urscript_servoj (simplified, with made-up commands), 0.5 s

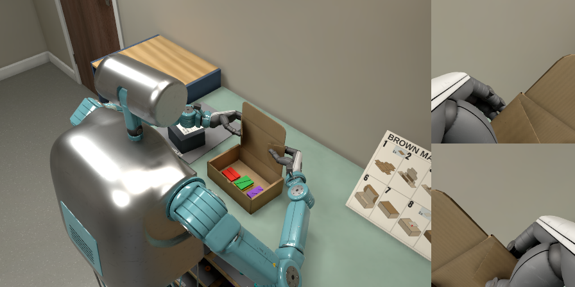R joints 28 34 -32 97 103 -25 25, 530 -78 180, 1 100 -9, 100 -1 0, 4, tips 15 32 124, 22 50 125, 3 51 123. L joints 41 43 -54 95 139 -13 0, 532 68 180, -1 -100 -8, -100 1 0, 47, tips 15 -14 125, 21 -76 125, 4 -76 125. Torso joints 347. Base. Camera -326 -693 1146, 51 54 -67, 73 -69 0
right: servoj([0.4800, 0.5960, -0.5547, 1.6917, 1.7953, -0.4329, 0.4383])
right: rq_move(245)
right: set_thumb([0.015, 0.032, 0.124])
right: set_index([0.022, 0.050, 0.125])
right: set_middle([0.003, 0.051, 0.123])
left: servoj([0.7205, 0.7522, -0.9489, 1.6659, 2.4263, -0.2199, 0.0072])
left: rq_move(131)
left: set_thumb([0.015, -0.014, 0.125])
left: set_index([0.021, -0.076, 0.125])
left: set_middle([0.004, -0.076, 0.125])
set_torso([0.347])
set_base([0.000, 0.000, 0.0000])

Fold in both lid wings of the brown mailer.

right: servoj([0.4800, 0.5944, -0.5544, 1.6908, 1.7962, -0.4347, 0.4344])
right: rq_move(255)
right: set_thumb([0.019, 0.064, 0.109])
right: set_index([0.018, 0.028, 0.113])
right: set_middle([0.004, 0.043, 0.119])
left: servoj([0.7342, 0.7413, -0.9708, 1.6686, 2.4167, -0.1971, 0.0184])
left: rq_move(143)
left: set_thumb([0.016, -0.018, 0.125])
left: set_index([0.021, -0.074, 0.125])
left: set_middle([0.004, -0.073, 0.125])
set_base([0.000, 0.000, 0.0002])
